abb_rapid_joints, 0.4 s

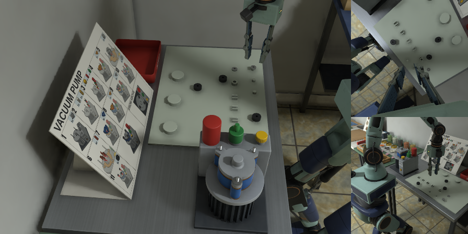R joints 35 11 -10 124 3 46 -105, 300 -255 171, 0 1 -100, 85 -53 -1, 33. Torso joints 351. Base. Camera 602 641 873, -4 -68 -73, -100 9 -2
MoveAbsJ [34.6,10.9,-10.0,124.0,3.3,45.9,-104.7], vmax, fine, tool0;
g_MoveTo 33.0;
Set_torso [351.0];
Set_base [0.0,0.0,0.0];

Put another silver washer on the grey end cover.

MoveAbsJ [42.7,19.3,-11.9,118.7,5.7,42.6,-116.2], vmax, fine, tool0;
g_MoveTo 30.0;
Set_base [0.1,0.0,0.0];
